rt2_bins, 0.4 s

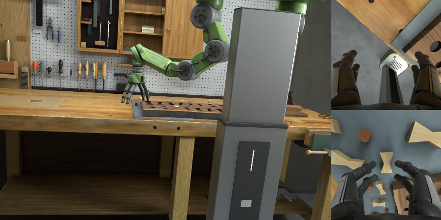R 644 -238 949, 0 0 -100, -98 21 0, 41, tips 18 -29 147, 18 28 147, -18 28 147, -18 -28 147. L 310 479 982, 0 0 -100, 65 -76 0, 126, tips 18 74 147, 18 -74 147, -18 -74 147, -18 74 147. Base. Camera -1385 562 1315, 97 -14 -22, -13 -99 8

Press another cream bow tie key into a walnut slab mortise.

0 127 129 104 128 128 124 175 128 129 128 128 128 128 128 127 128 128 129 128 128 128 128 128 128 128 0 128 128 128 128 128 128 128 128 128 128 128 128 128 128 128
